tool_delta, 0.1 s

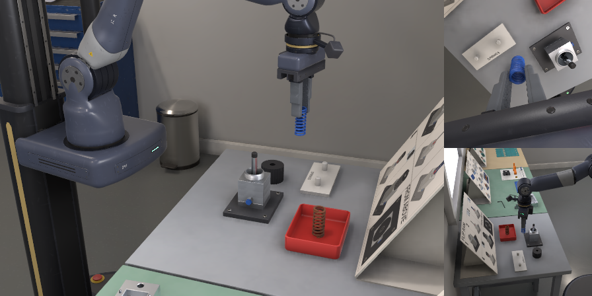R 153 376 1046, 1 100 -1, -61 0 -79, 22. Base. Camera 1423, -1 40 92, 100 2 0

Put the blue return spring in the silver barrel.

R479544494500499508478 B500500500
